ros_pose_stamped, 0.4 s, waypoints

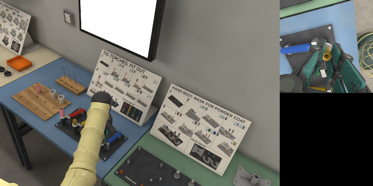R 564 -519 120, 0 0 -100, -87 50 0, 15. Base. Camera 21 -1010 1026, 66 39 -64, 57 -81 10
pose: {position: {x: 0.5644, y: -0.5188, z: 0.1197}, orientation: {x: 0.501, y: -0.865, z: 0.001, w: 0.000}}
gripper: {position: 0.0145}
base: {forward: 0.0000, left: 0.0000, turn_left: 0.000}

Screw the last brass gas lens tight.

pose: {position: {x: 0.5643, y: -0.5187, z: 0.1197}, orientation: {x: 0.501, y: -0.865, z: 0.000, w: 0.000}}
gripper: {position: 0.0247}
